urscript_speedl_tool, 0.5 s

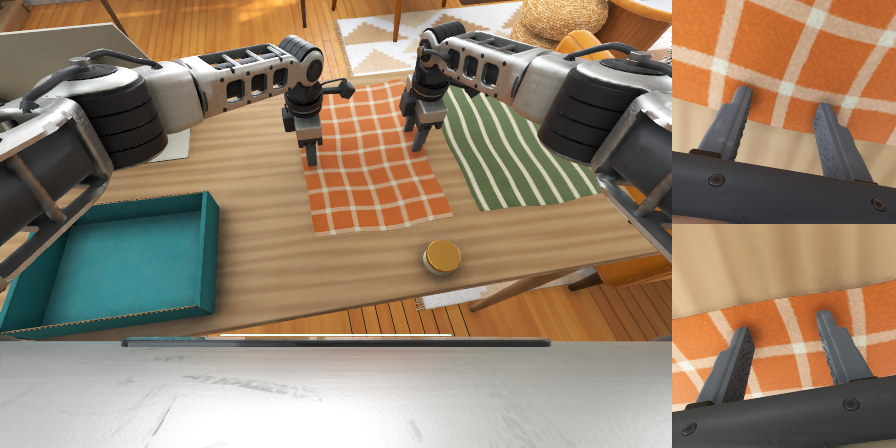R 177 507 484, 0 100 0, 17 0 -99, 50. L -57 508 442, 0 100 0, 17 0 -99, 50. Base. Head 0 63. Camera 523, 0 89 45, 100 0 0

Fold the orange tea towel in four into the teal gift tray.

speedl(in_tool([0.001, 0.000, 0.012, 0.00, 0.00, 0.00]), a=5) # right
rq_move(138) # right
speedl(in_tool([-0.001, 0.000, 0.010, 0.00, 0.00, 0.00]), a=5) # left
rq_move(140) # left
set_base([0.000, 0.000, 0.000])
set_head([0.00, 0.00])
